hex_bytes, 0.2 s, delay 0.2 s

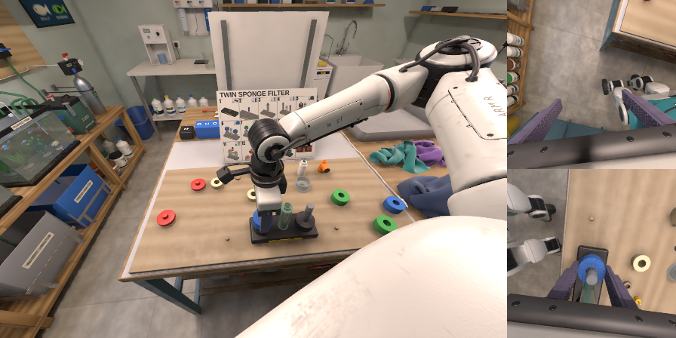R 26 432 250, 0 100 0, -10 0 100, 54. L -371 245 -102, 0 100 0, 88 0 48, 128. Base. Head -29 44. Camera 1374, 0 70 72, 100 0 0

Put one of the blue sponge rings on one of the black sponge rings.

7FD7FF8068008008006CC800800800800800800000800800800800800
